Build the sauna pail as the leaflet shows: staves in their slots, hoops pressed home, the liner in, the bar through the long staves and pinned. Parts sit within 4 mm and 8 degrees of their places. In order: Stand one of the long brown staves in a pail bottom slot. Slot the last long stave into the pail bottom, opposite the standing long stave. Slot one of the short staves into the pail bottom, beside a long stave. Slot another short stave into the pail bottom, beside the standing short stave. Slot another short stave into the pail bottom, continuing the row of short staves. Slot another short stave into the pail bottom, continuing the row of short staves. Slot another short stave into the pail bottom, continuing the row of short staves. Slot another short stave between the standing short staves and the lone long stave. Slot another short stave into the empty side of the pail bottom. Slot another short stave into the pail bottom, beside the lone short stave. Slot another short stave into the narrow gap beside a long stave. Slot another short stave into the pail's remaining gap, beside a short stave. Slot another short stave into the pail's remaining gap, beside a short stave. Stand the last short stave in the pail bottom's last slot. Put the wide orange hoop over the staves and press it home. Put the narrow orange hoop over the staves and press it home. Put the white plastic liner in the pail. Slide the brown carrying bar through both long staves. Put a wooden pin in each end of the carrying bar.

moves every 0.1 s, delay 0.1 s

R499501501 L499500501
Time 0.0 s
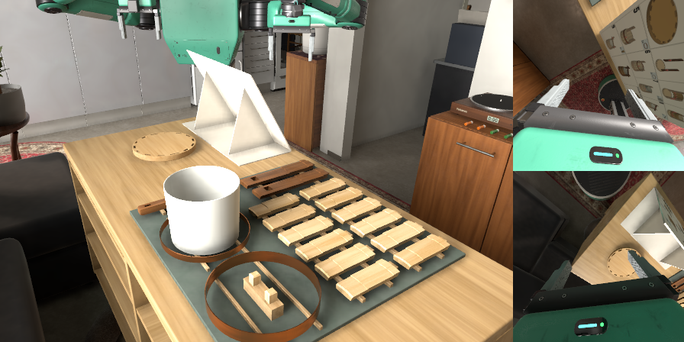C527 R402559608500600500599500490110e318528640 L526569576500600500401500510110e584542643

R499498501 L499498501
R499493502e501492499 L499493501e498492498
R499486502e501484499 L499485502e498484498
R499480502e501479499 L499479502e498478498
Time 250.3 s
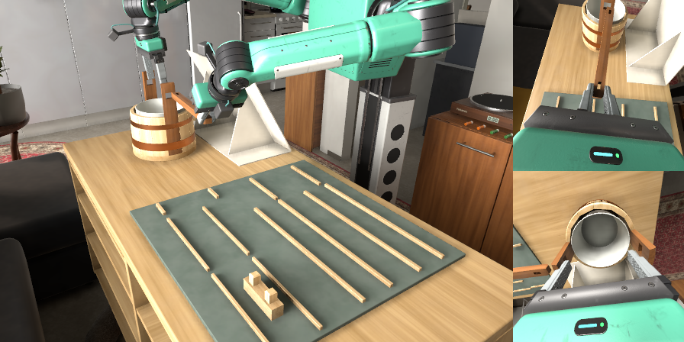C527 R426581551509599505448500585110e462513635 L470584480463571560586501551019e581526461

L498506509
hold
L501499502500500500500
hold
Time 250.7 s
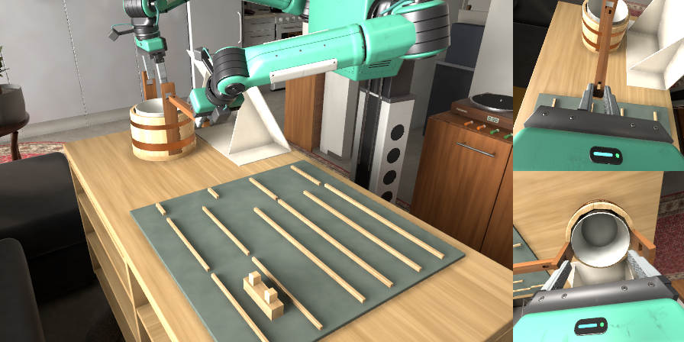C527 R426581551509599505448500585110e462513635 L469586482463571560586500552019e579527462

hold
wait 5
R503501502 L501500503500499500500
R505501500 L500500504501497500500
R505500500
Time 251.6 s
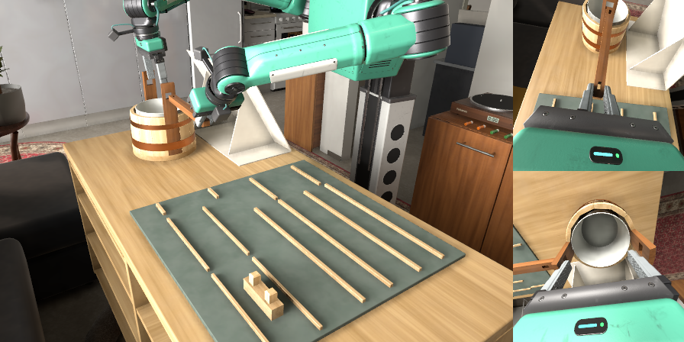C527 R426581551509599505448500585110e462513635 L469586482463571560585500552019e579527462

R504500500 L501499502
hold
hold
R501501503
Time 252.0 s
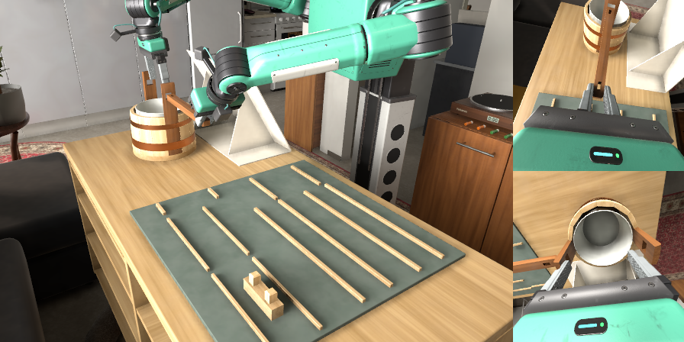C527 R428581550509599505448500585110e462513635 L469586483462570560584500554019e580527461

hold
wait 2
L500500503
R500501502 L499500504
L498500505499500500500
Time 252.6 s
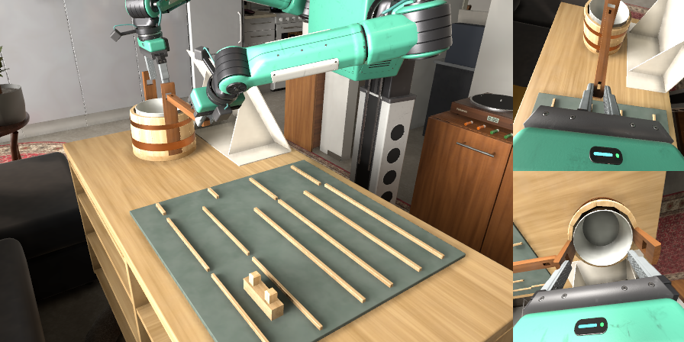C527 R428581550509599505448500585110e462513635 L469586483462570560584500554019e580527461

L498500506
L499499507
L499499506
L499499506
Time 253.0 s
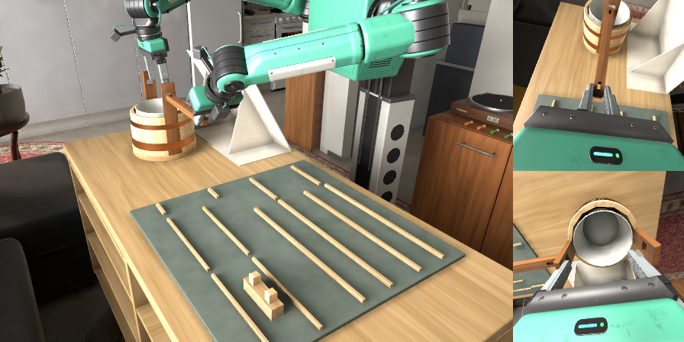C527 R428581550509599505448500585110e462513635 L468586485462571560584500554019e579527462

L498499506
L498499505
L498499505e499503500
Le499502500
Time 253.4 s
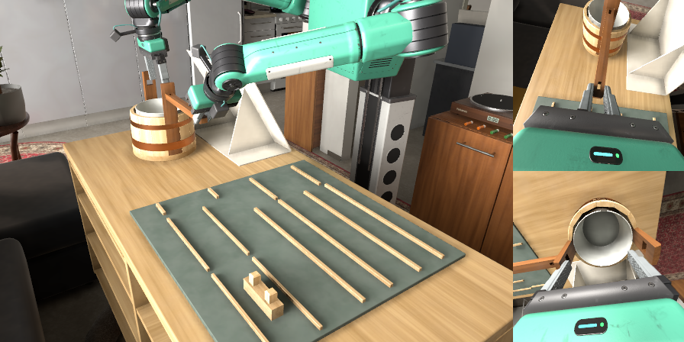C527 R428581550509599505448500585110e462513635 L467586486462571560584500554019e578527462

hold
L501500502
hold
hold
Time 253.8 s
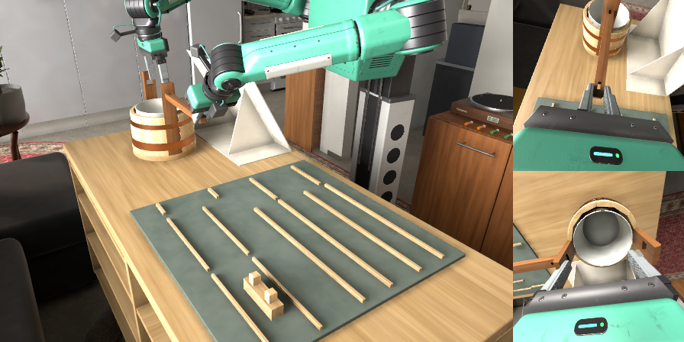C527 R428581550509599505448500585110e462513635 L466586487462571560584500554019e577526462

L495501512
L489501522
L485500527
L484499529
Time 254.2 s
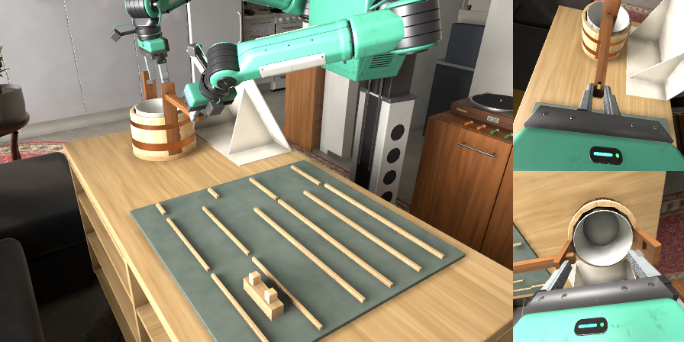C527 R428581550509599505448500585110e462513635 L463586492462571560584500554019e575525463

L485499530
R501500502 L486499530
L486499530
L486499529
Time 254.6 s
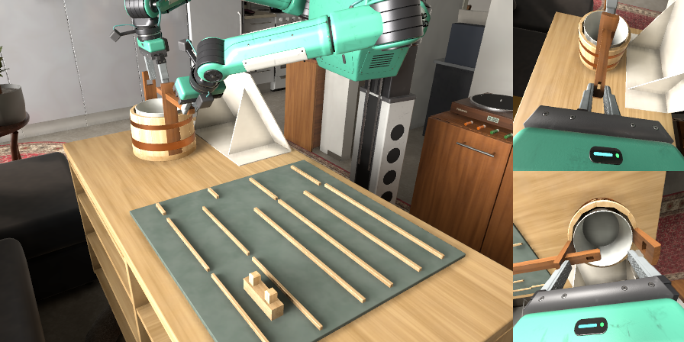C527 R428581550509599505448500585110e462513635 L457586503462571560584500554019e567524466

L485499529
L485499528
L487499523
L491499516
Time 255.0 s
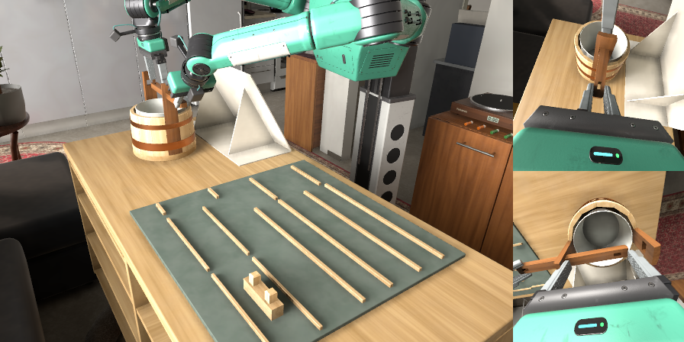C527 R428581550509599505448500585110e462513635 L449585516462571559584500554019e559523470

L496499509501500501500
hold
hold
L501499503
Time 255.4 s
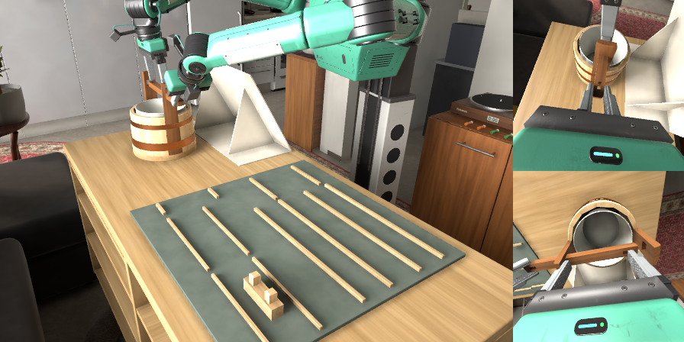C527 R428581550509599505448500585110e462513635 L447585518462571560584500554019e556523472

hold
hold
hold
hold
L499500504
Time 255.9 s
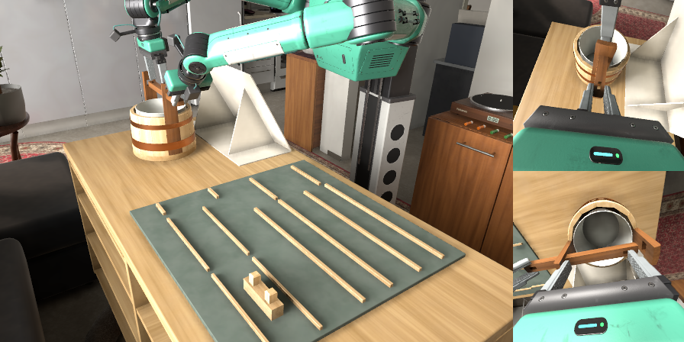C527 R428581550509599505448500585110e462513635 L447585519462571559584500554019e556523472

L498500506501500500500
L498500507
L498500507
L498500507
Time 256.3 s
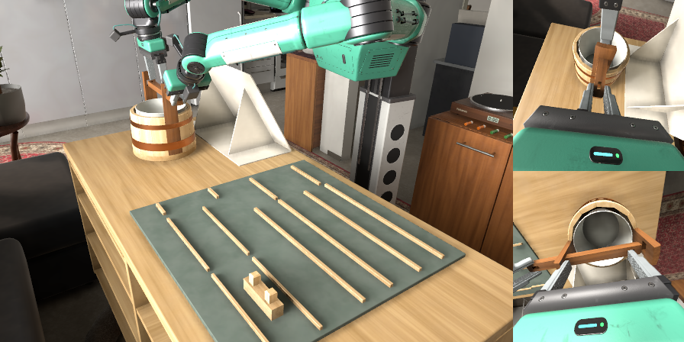C527 R428581550509599505448500585110e462513635 L446585520462570560584500554019e555523472

L498501507
L498501506
L498500506
L498500506
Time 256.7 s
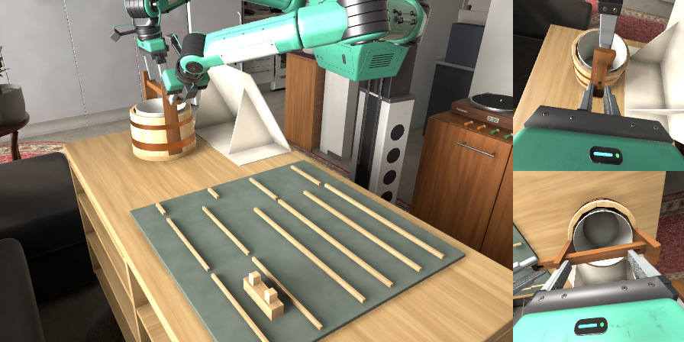C527 R428581550509599505448500585110e462513635 L445586522462570560584500554019e553523473

L497500507
L497500507
L497500507
L498500507
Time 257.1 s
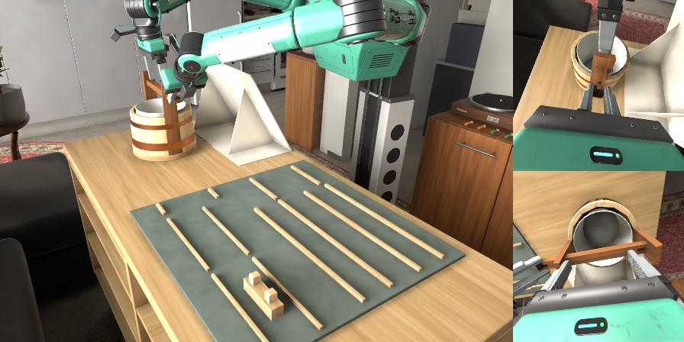C527 R428581550509599505448500585110e462513635 L443586524462570560584500554019e551523474

L498500507
L498500507
L497500507
L497500508
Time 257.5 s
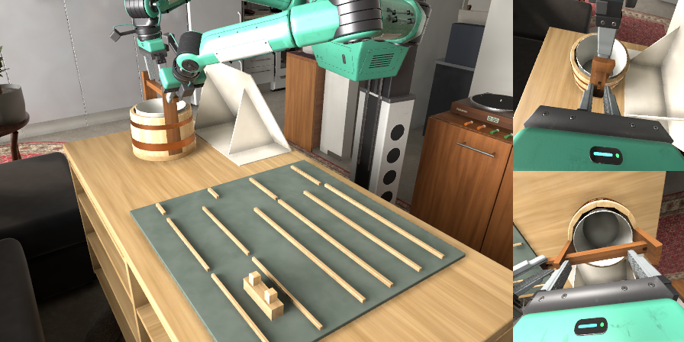C527 R428581550509599505448500585110e462513635 L442586526462570560584500554019e550523475

L498500508
L498501507
L498501506
L498500505
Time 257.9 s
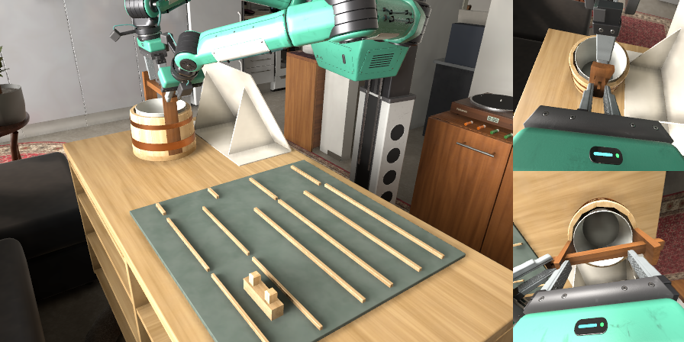C527 R428581550509599505448500585110e462513635 L441586529462570560584500554019e548523476

L498500505
L498500506
L498500505
L499500504
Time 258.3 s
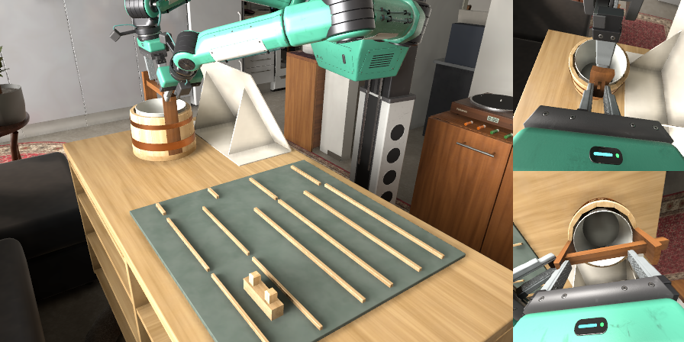C527 R428581550509599505448500585110e462513635 L440586530462570560584500554019e547523477

hold
hold
hold
hold
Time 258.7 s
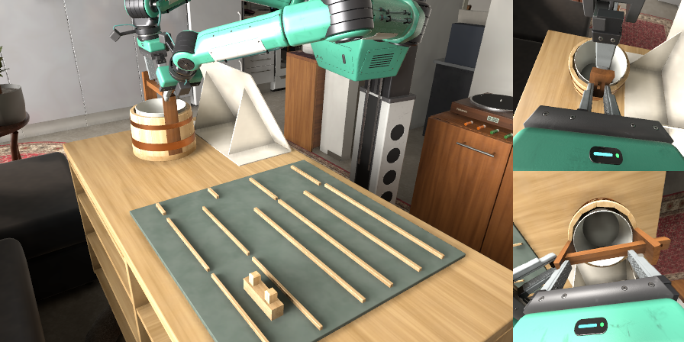C527 R428581550509599505448500585110e462513635 L439586531462570560584500554019e546523478

L500500501500500500521
hold
L501500502
hold
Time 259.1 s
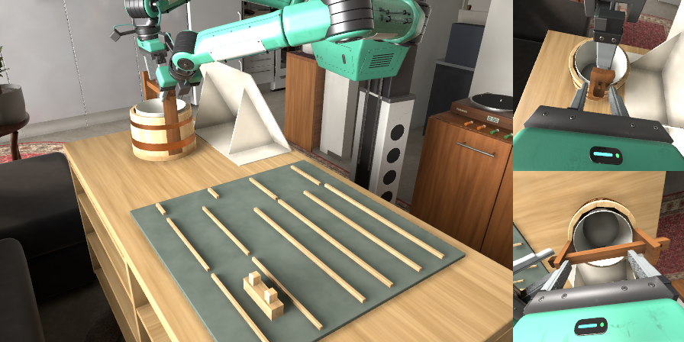C527 R428581550509599505448500585110e462513635 L439586531462570560584499554040e546523478

hold
hold
R500489505 L503498498
R499477507500502500460 L506495492
R498467507499508501460 L511490487e517500488
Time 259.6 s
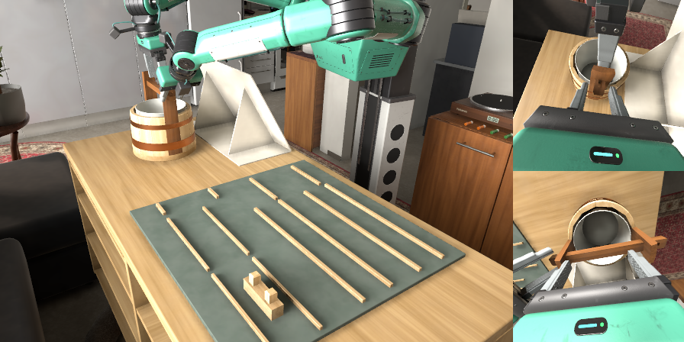C527 R427578551509599505448500586108e462512635 L440585529462570560584499554040e547523477

R498465505498515501460 L512488484499501499490e518496489
R496475500497527500460 L507492482495502497500e509495495
R494491496497537499460 L498501484491503496500e497496503
R493501495497541497500e507503481 L491510490488503494500e486497510
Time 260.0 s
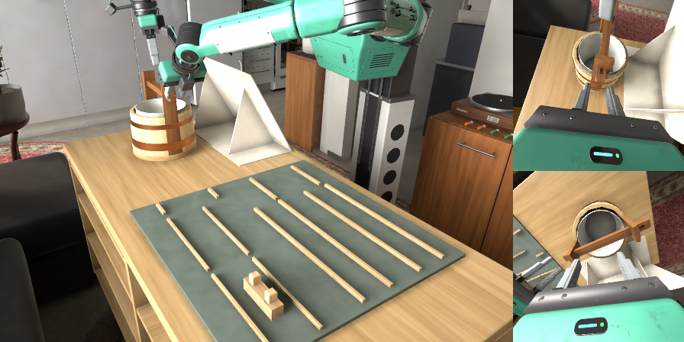C527 R426566551509600500470502595070e463505638 L444581522464573559585500553030e551519475

R493502495496541496500 L487515495486504493500
R495499494496541496500 L485515497485505493500
R496498494497541495500 L485514496486504493500
R496498493497540494500 L487512496487504494500
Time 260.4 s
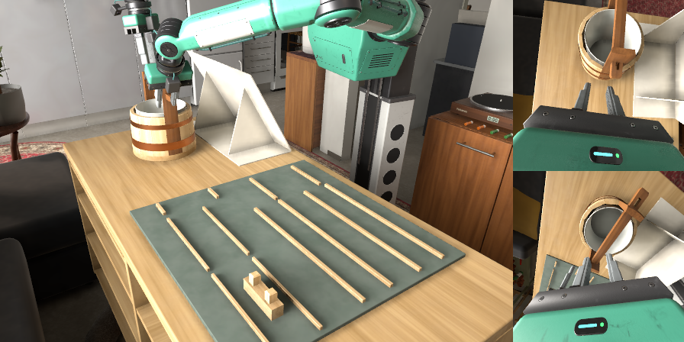C527 R423565547511599487539507592030e463505639 L437587518477587543589501547030e540515484

R496499493497539493500 L489512496488504495500
R495499495497536492500 L491510497490503495500
R495499497497531492500 L493508498493502496500
R496499499498521495500 L495506498495501498500
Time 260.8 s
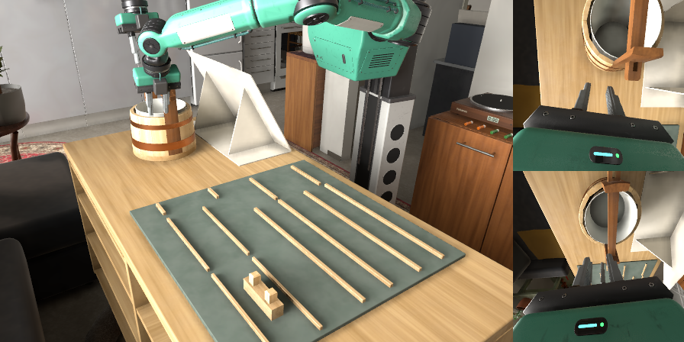C527 R420564543512597477583503556030e463505639 L433592516486594530591500542030e530516494

R498498500499512497500 L497504498
R500498500499506499500 L498501500499500500500
L500500501
R501501503500500500500
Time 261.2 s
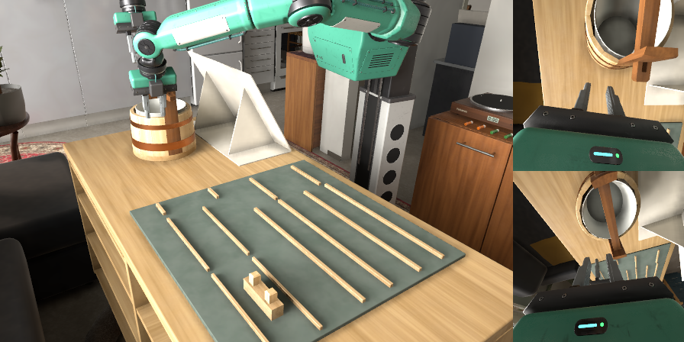C527 R419564542512596473591500541030e463505639 L431593515488595527591500541030e527517497

R501501503
hold
hold
B500504501
B500510502
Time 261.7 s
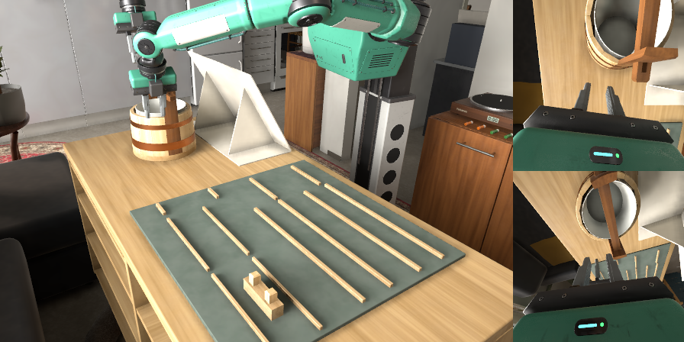C527 R419564542512596473591500541030e463505639 L431593515488595527591500541030e527517497

B501518502
B501526503
B501533505
B500540506
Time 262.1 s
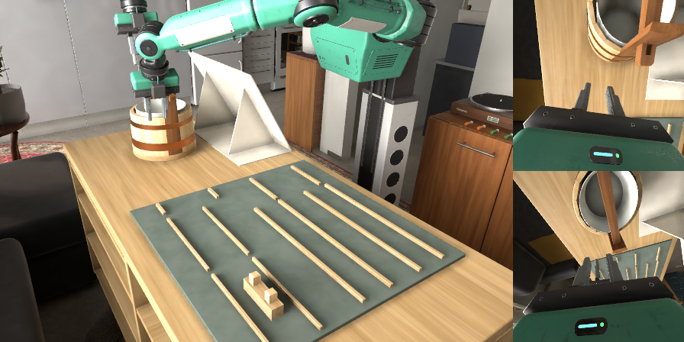C527 R422564535512596473591500541030e466505631 L435593507488596527591500542030e531517490

B501546507
B501551508
B501556509
B501561509
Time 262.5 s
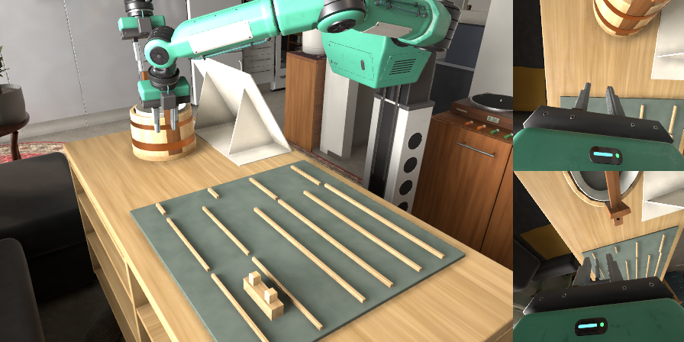C527 R432564513513596474590500543030e473505611 L445593485487596527590500544030e542517471

B501564510
B501567510
B502569510
B502571511
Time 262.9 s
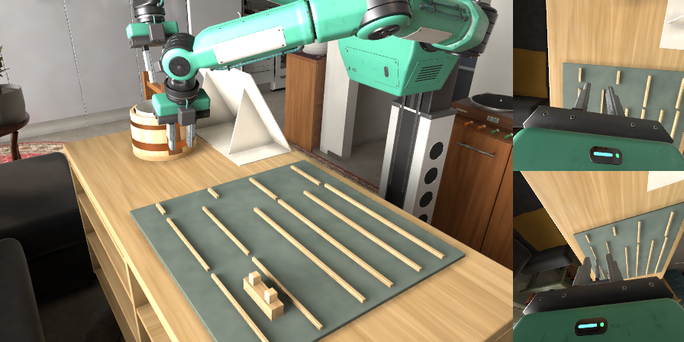C527 R444564489514595473589500546030e486506579 L458593462486596526589500546030e558518443

B501572512
B501571511
B501569510
B501567510
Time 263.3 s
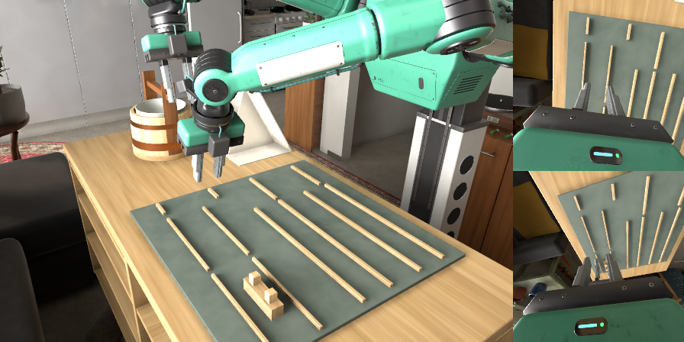C527 R465564449514596475587500549030e501505547 L480593422485595526587500549030e578517412

B501565510
B501561510
B501556509
B501551508
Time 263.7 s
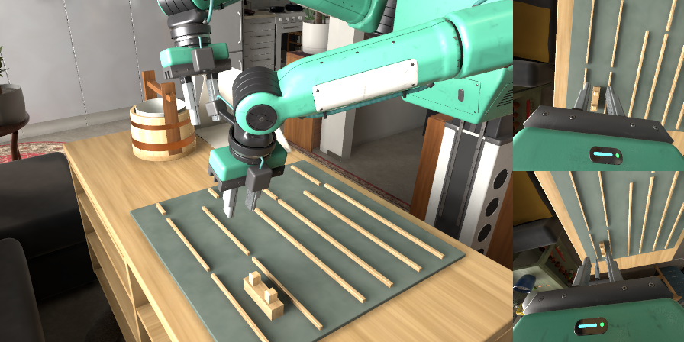C527 R481564419515596475586500552030e515505518 L496594393485595526585500552030e596517386

B501546507
B501540506
B501533505
B501526504
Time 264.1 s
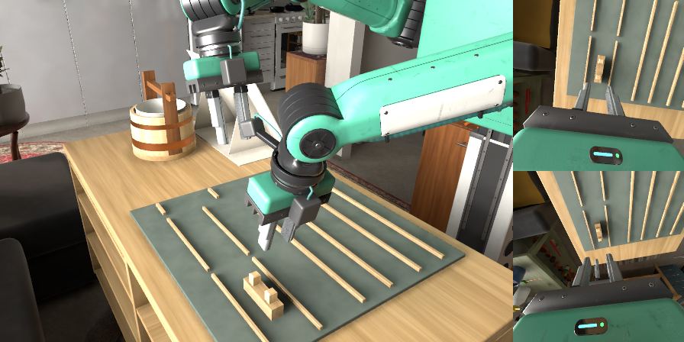C527 R493564400516596475585500553030e525505497 L509594374484595525584500554030e609517367

B500518503
B500510502
hold
hold
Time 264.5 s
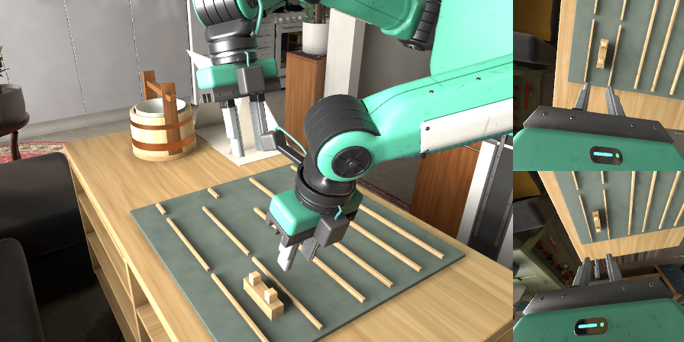C527 R500564389516596476584500554030e529505489 L516594364484595525584500555030e615517359

hold
hold
hold
hold
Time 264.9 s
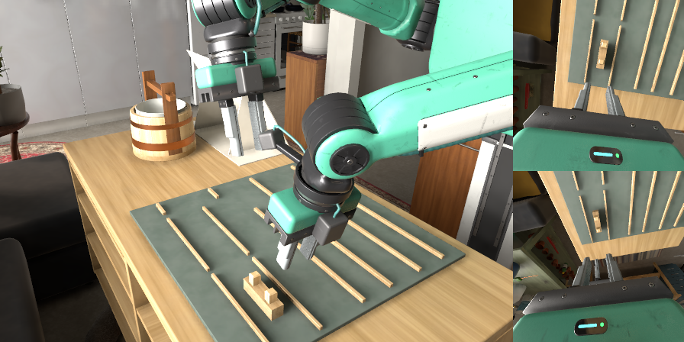C527 R499564390516596475584500554030e530505489 L515594364484596525584500555030e615517359

hold
hold
R502511502 L500503504
R503524502 L498508507
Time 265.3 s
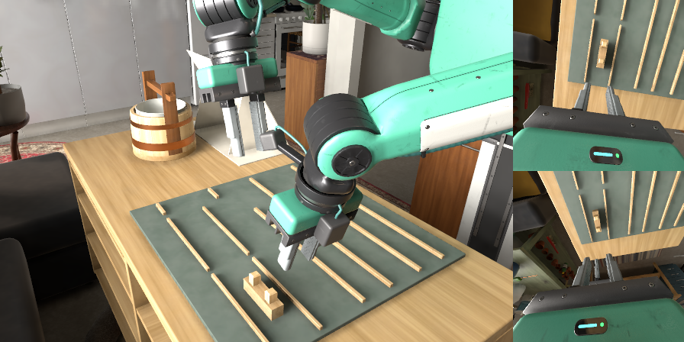C527 R499564389516596476584500554030e530505489 L516594364484595525584500555030e615517359

R503538502 L496515511
R503546502 L495520515
R503551503 L494525518
R502552504 L494526519
